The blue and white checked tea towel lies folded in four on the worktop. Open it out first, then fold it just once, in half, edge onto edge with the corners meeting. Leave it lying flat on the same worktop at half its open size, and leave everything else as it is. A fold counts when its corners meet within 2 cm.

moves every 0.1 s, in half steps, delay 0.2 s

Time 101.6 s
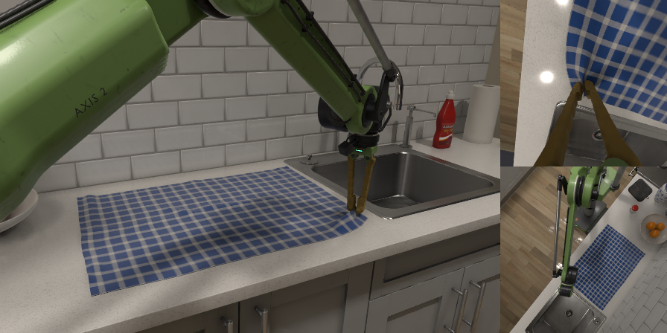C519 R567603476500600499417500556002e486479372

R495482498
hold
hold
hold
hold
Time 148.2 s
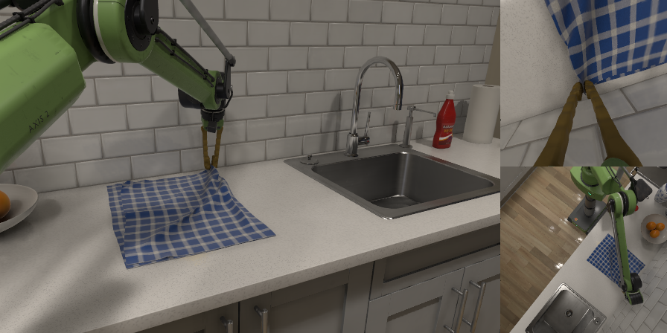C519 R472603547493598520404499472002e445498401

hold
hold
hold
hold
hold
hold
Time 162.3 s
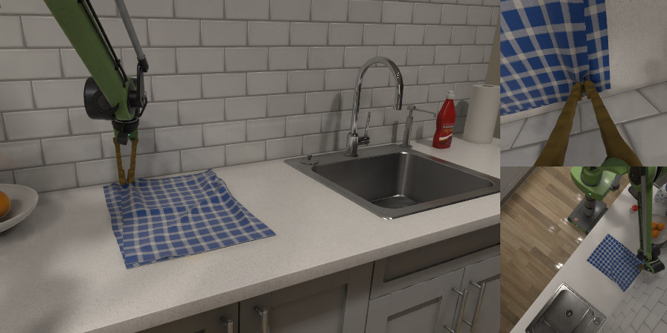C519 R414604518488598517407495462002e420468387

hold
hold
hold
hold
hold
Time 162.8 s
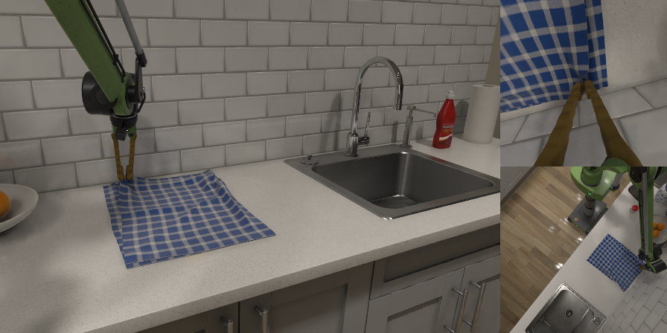C519 R414602518488598517407495462002e420467386

hold
R497500499
hold
hold
hold
hold
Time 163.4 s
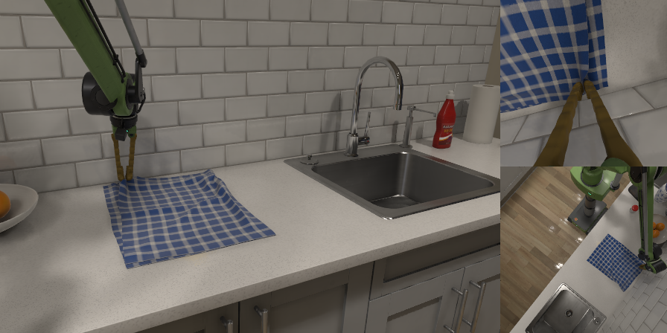C519 R414603518488598517407495462002e420467386

hold
hold
hold
hold
hold
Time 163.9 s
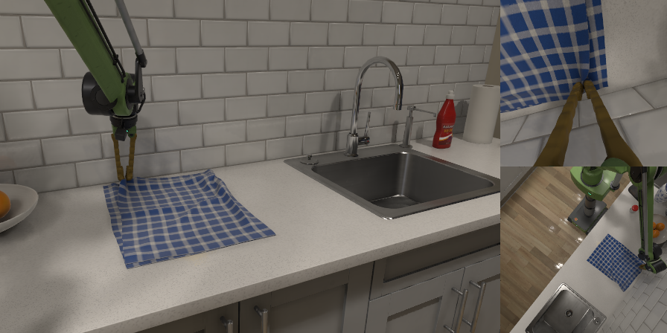C519 R414603518488598517407495462002e420467386

hold
hold
hold
hold
hold
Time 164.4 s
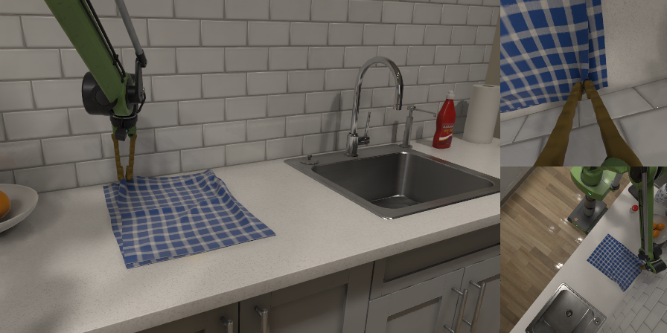C519 R414603518488598517407495462002e420467386

hold
hold
hold
hold
hold
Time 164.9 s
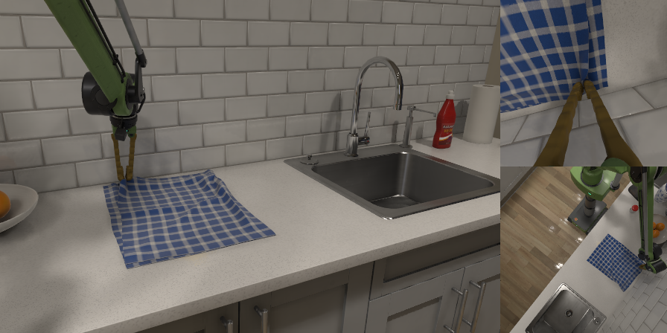C519 R414603518488598517407496462002e420467386

hold
hold
hold
hold
hold
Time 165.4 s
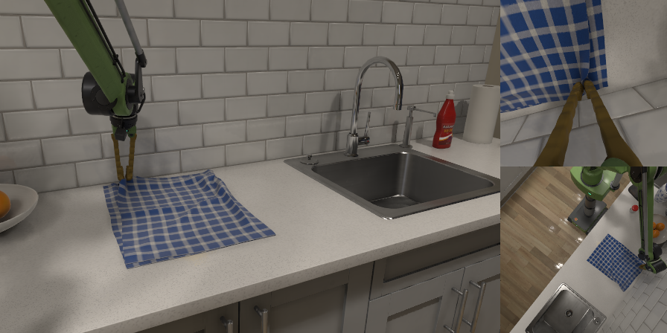C519 R414603518488598517407495462002e420467386

hold
hold
hold
hold
hold
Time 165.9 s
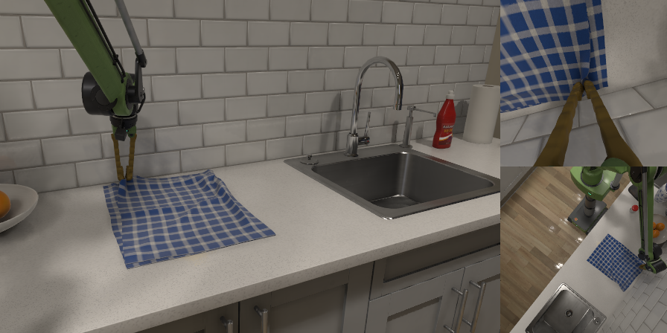C519 R414603518488598517407495462002e420467386

hold
hold
hold
hold
hold
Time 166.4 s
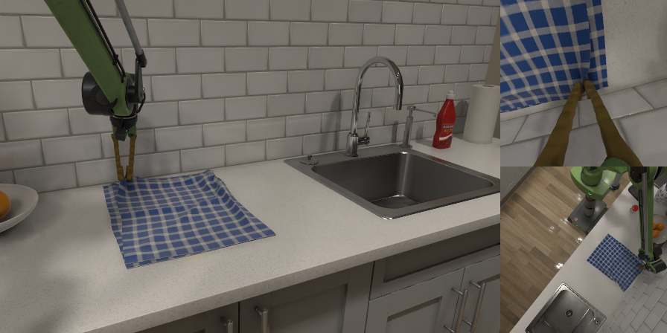C519 R414603518488598517407496462002e420467386

hold
hold
R492500493
R484500485
R479500484
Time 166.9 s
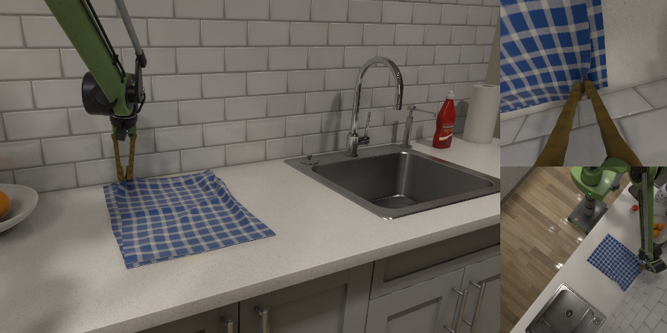C519 R414603517488598517407495462002e419467386

R479500484
R481506485
R483510484
R488516488
R494518492
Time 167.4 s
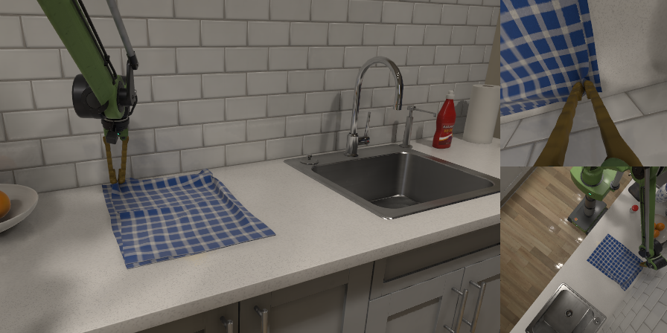C519 R409604513488598517407496462002e417465385

R496512495
hold
hold
hold
hold
hold
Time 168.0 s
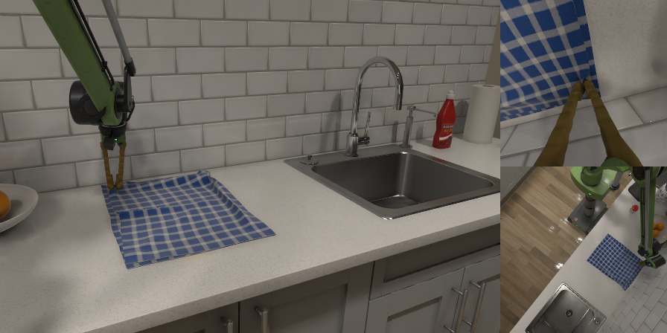C519 R408607512488598517407495462002e417466385

hold
R496496500
R491492500500500500540
R491492500500500500540
R495496498500500500540
R499498498500500500540
R499498498500500500540
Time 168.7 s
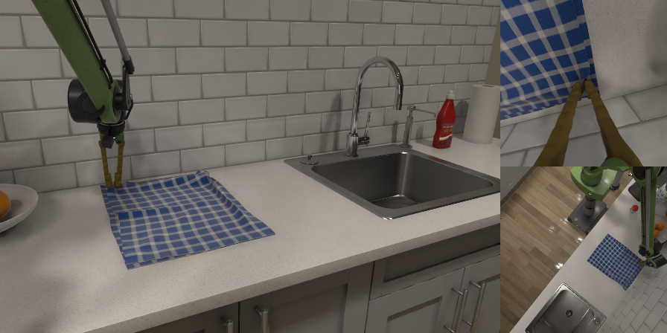C519 R407606512488598517407495462008e416466385

R497498499500500500533
hold
hold
hold
hold
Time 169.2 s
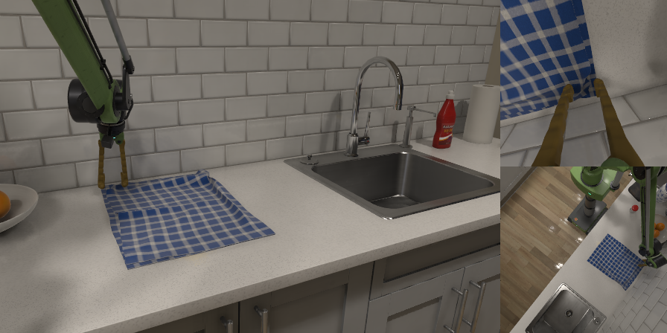C519 R407606512488598517407495462049e417466385

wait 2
R499498498
R499496498
R499492498
R497482499
R499472498
R505462497
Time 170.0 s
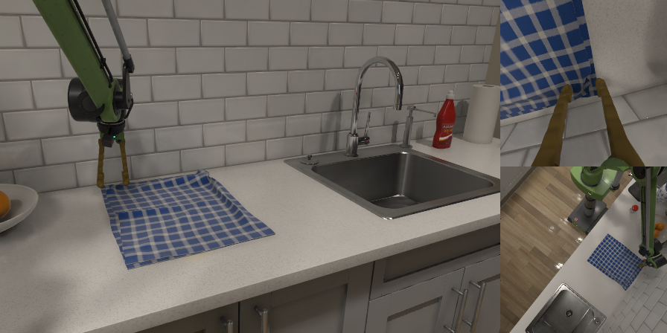C519 R407604512488598517407495462049e417465384

R514456498502500499507
R532464498504500498500
R547476497506500499510
R547486500506500499500
R533492500
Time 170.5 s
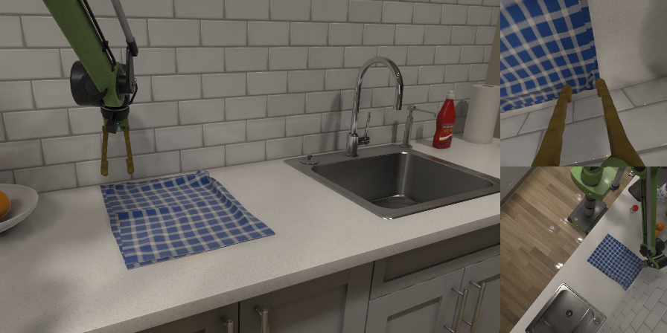C519 R414595512488597519407497462056e420459380

R515496499504500498500
hold
hold
hold
R487500491497500499509
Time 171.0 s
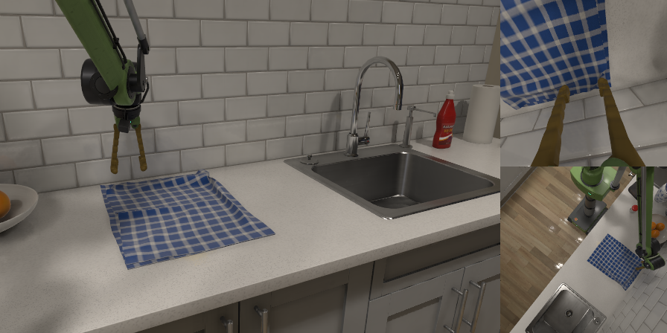C519 R419594512489597522407498462059e422458378

R473498482495500498527
R459498471494500496500
R452500465493500495535
R458500467494500496500
R466498476495500498500
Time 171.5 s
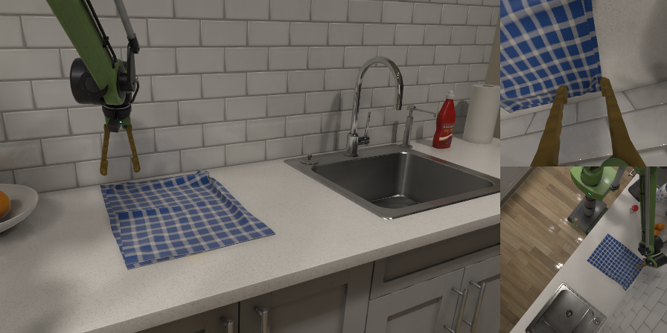C519 R412594506491598518407499462076e418456377

R483498488
hold
R497500499
hold
R497498499500502500500
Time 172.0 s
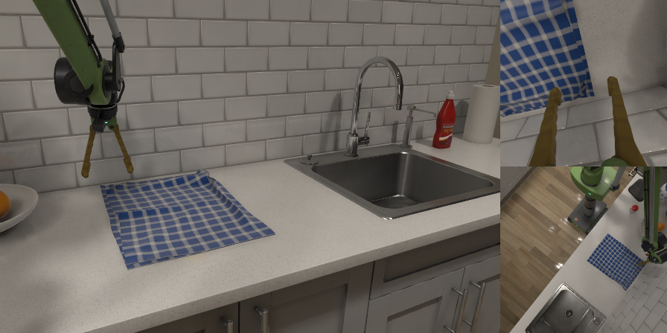C519 R408594503492598516407499462096e416455376

R496500502500508500500
R498502505501514502496
R497504508501522502500
R496504511502530504493
R495504513503534505500
